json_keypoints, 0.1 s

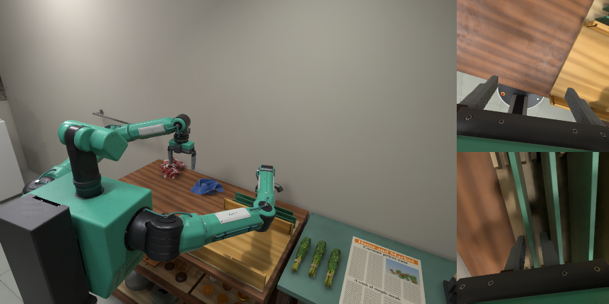R 765 -406 57, 0 0 -100, -99 15 0, 24. L 545 -36 325, 0 0 -100, 0 -100 0, 110. Base. Camera -439 -625 912, 86 31 -41, 36 -93 5
{"right": {"points": [765.6, -405.9, 176.8, 787.2, -409.2, 56.8, 743.7, -402.4, 56.8]}, "left": {"points": [545.3, -36.5, 444.9, 545.1, -101.3, 324.8, 545.1, 28.7, 325.1]}, "base": [0.0, 0.0, 0.000]}

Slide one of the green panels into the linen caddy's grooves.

{"right": {"points": [765.8, -405.9, 177.3, 775.5, -407.4, 57.3, 755.8, -404.3, 57.3]}, "left": {"points": [545.3, -36.4, 444.9, 545.2, -101.3, 324.8, 545.2, 28.7, 324.9]}}
